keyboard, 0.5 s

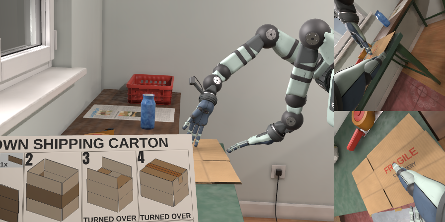R 128 403 1624, -1 19 -98, -38 91 18, 25, tips 47 87 63, 22 120 81, 4 129 85, -14 122 82. L 319 520 1622, -11 99 5, 93 12 -35, 25, tips 47 -87 63, 22 -121 81, 4 -129 86, -15 -122 82. Base. Camera 1274, 1 22 98, 100 -4 0

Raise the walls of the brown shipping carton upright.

R> f16 s2 L> a4 f15 x1
